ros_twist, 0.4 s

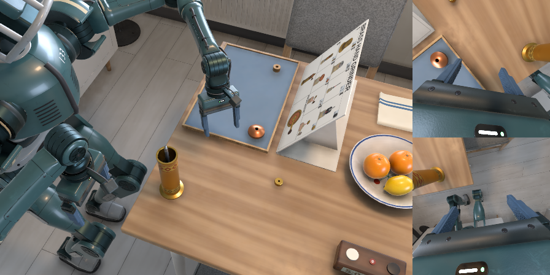R 340 -230 1020, 0 0 -100, 0 -100 0, 110. L 521 165 873, 19 -24 -95, -77 -64 0, 85. Base. Camera 727 -552 1843, -20 56 -81, 94 33 0

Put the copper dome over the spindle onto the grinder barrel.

right_twist: {linear: {x: 0.000, y: 0.000, z: 0.000}, angular: {x: 0.00, y: 0.00, z: 0.00}}
right_gripper: {position: 0.110}
left_twist: {linear: {x: 0.143, y: 0.156, z: -0.082}, angular: {x: 0.36, y: 0.36, z: 0.32}}
left_gripper: {position: 0.085}
cmd_vel: {linear: {x: 0.000, y: 0.000}, angular: {z: 0.000}}
